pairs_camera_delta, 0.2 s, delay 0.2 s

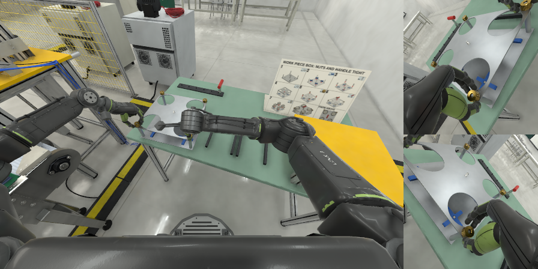R -58 3 615, -1 62 79, -11 -78 61, 25, tips 13 27 124, 24 67 126, 6 67 125, -9 40 61, -21 39 55. L -321 -54 660, -1 61 79, -72 54 -43, 24, tips 18 -28 124, 24 -65 125, 6 -68 125, -9 -40 60, -21 -40 54. Base. Head 0 52. Camera 593, 0 -62 -79

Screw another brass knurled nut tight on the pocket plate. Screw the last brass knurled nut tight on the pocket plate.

R: position x=+2 y=+1 z=+0 rotation rx=+0.1 ry=-27.4 rz=-35.2 grip=+3 thumb thumb_x=+1 thumb_y=-1 thumb_z=+0 index index_x=+0 index_y=+2 index_z=+0 middle middle_x=+0 middle_y=+1 middle_z=+0 ring ring_x=-1 ring_y=+1 ring_z=+3 little little_x=+0 little_y=-1 little_z=+2 | L: position x=+3 y=+0 z=-1 rotation rx=+0.4 ry=-20.9 rz=-27.7 grip=+4 thumb thumb_x=-1 thumb_y=+3 thumb_z=+0 index index_x=-1 index_y=-3 index_z=+0 middle middle_x=+0 middle_y=-2 middle_z=+0 ring ring_x=+0 ring_y=+0 ring_z=+2 little little_x=+0 little_y=+1 little_z=+4 | base forward=+0 left=+0 turn_left=+0.0
